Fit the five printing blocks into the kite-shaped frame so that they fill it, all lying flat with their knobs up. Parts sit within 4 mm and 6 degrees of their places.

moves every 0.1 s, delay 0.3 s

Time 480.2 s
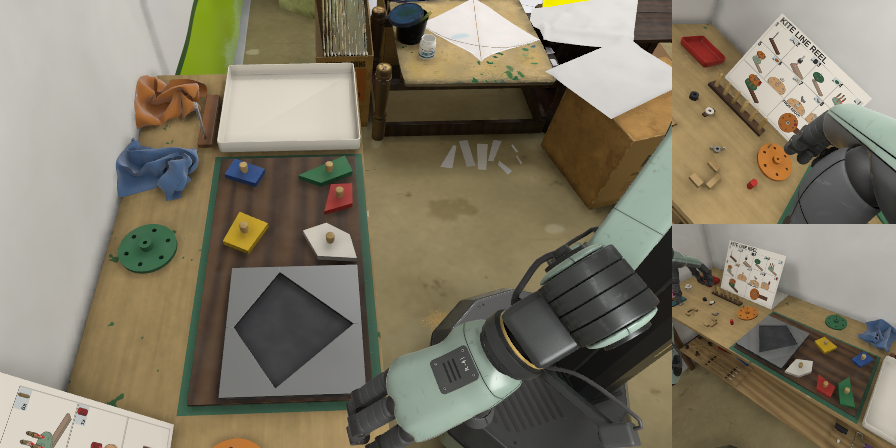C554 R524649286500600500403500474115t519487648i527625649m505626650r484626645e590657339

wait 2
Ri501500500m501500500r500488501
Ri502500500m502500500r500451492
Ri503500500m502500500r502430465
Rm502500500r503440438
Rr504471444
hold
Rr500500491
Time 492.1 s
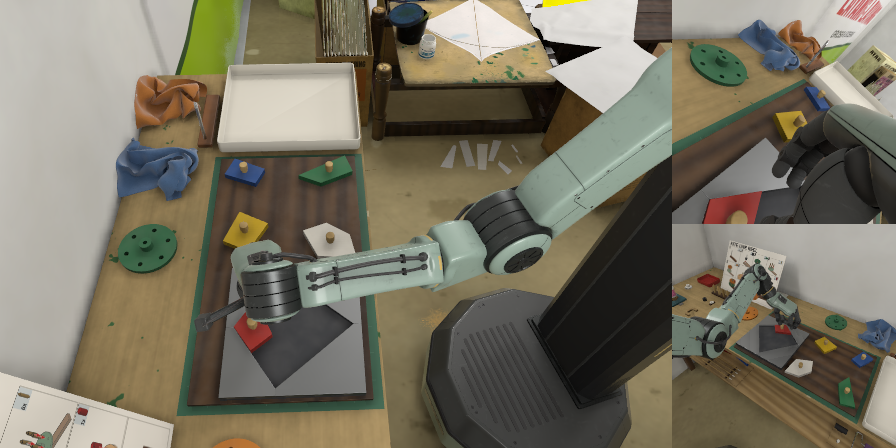C554 R464696356500600502466498594041t520526648i531587650m508586649r487548578e559644353

R516500546500472500500
R515500545500473500500
R515501543500474500500
R514501541500475501500
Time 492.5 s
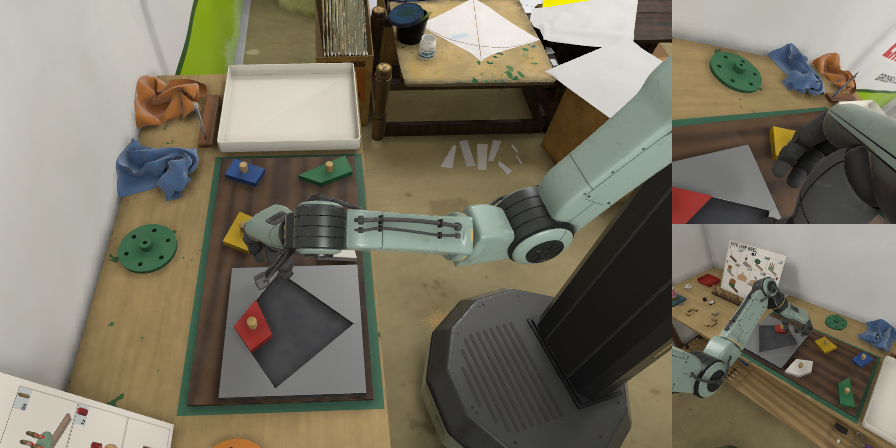C554 R470696374499600501433499574042t520525648i531587650m508587649r487548580e575657365

R514500540500476500500
R514500540500476500500
R513500540500476500500
R513501540500476500500
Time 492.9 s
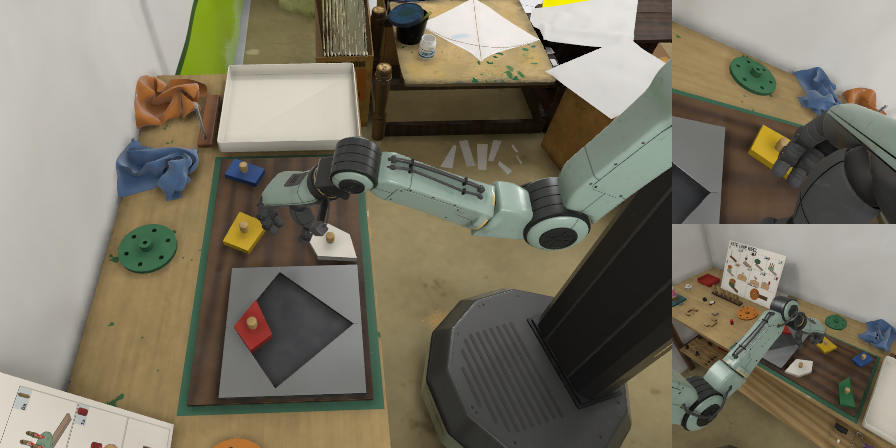C554 R477696392499600500410499543042t520525648i531587650m508587649r487548580e588662375

R513500540500476500500
R514500540500476500500
R514500541501475499500
R514500543501474499500
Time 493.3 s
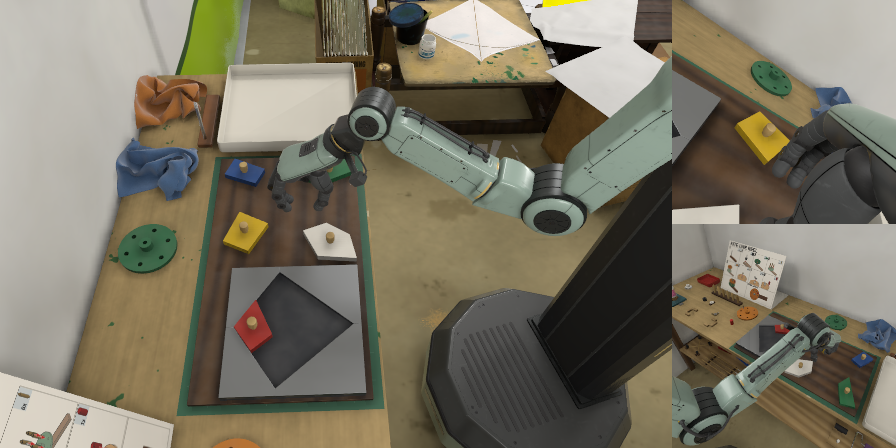C554 R482696410499600500400499507042t520525648i531587650m508587649r487548580e591663383

R514500543500473499500
R514500543500474499500
R513501538500477499500
R510504531500481500500
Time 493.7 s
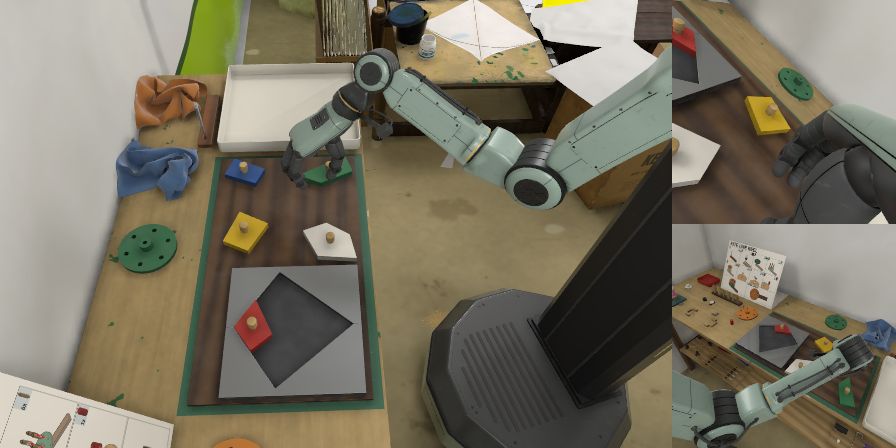C554 R489696428499600500405499468042t520525648i531587650m508587649r487548580e587659395

R507509521500487500500
R504512512500492499500
R502508506
R501503502501499500500
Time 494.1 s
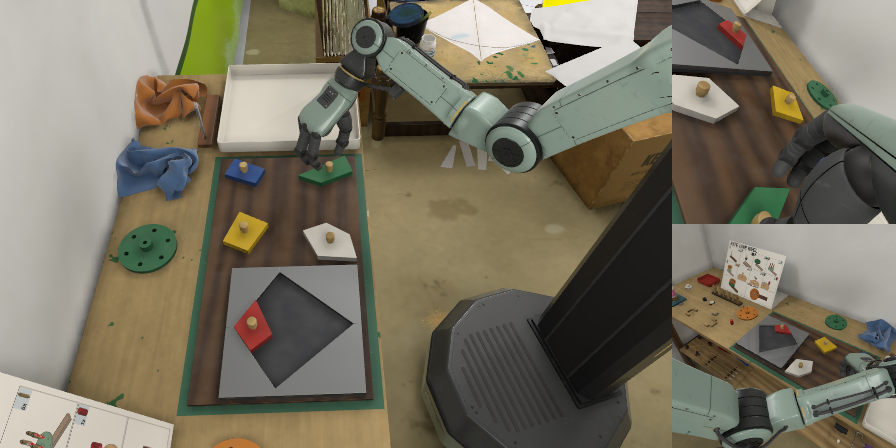C554 R494698444499600500420499440042t520525648i531587650m508587649r487548580e580652409

hold
hold
R500507499t500501500m500500501
R500515499t500504500i500496500m500496500
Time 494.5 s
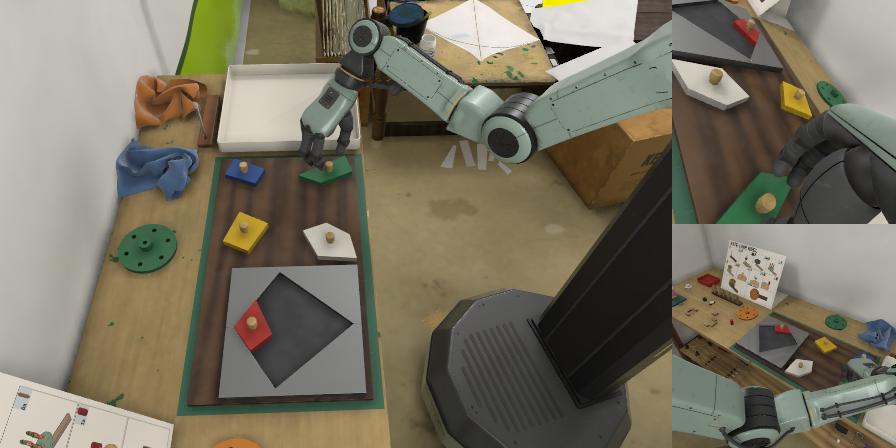C554 R495701446500600500424500435042t520525648i531587650m508587649r487548580e578649412

R501515499t500508500i500493500m500493500
R501510500t500510500i500490500m500490500
R500505500t500510500i500489500m500489500
R500502500t500509500i500490500m500490500
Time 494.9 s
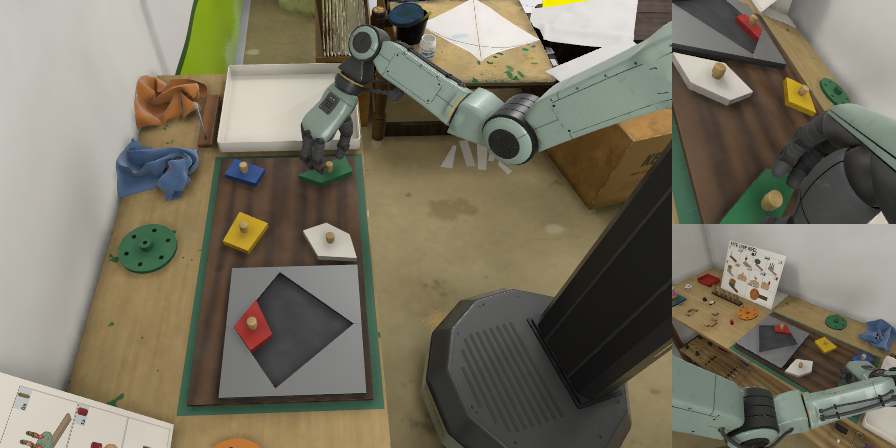C554 R495705446500600500424500435038t520528648i531585650m508585650r487548580e578650412

Rt500505499i500497499m500497499r500500499
Rt500498500i500500501m500500501r500500501
Rt500499500i500498500m500499500
Rt500502501
